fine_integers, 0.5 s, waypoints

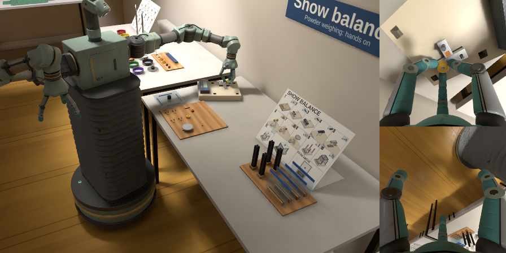R 339 -327 305, 0 0 -100, 0 100 0, 142, tips 0 -82 147, 71 41 147, -71 41 147. L 248 753 68, 3 -8 -100, -63 -77 4, 24, tips 0 20 146, 17 -10 146, -17 -10 146. Base. Camera 1520 -662 1029, -62 54 -58, 64 77 2
33923,-32750,30459,-43,-31387,13,14210,0,-8184,14667,7070,4081,14674,-7072,4081,14673,24822,75323,6767,28968,-10296,887,2396,0,2026,14633,1689,-976,14634,-1738,-1024,14626,0,0,0

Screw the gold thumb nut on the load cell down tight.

33889,-32755,30465,-43,-31383,-7,14210,0,-8180,14669,7067,4079,14675,-7068,4079,14675,24806,75391,6789,28366,-11920,931,569,0,1439,14466,919,-540,14377,-1023,-563,14352,-12,3,0
